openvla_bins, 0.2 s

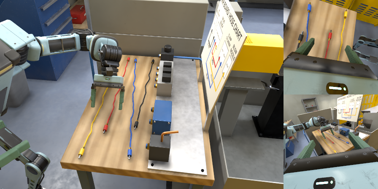R -324 101 572, 60 -44 66, 80 33 -50, 110. L -141 45 930, -9 100 1, -99 -9 9, 102. Base. Camera 700, 1 -78 -63

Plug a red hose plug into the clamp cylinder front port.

128 128 128 128 128 128 255 128 140 126 128 128 128 143 128 128 128
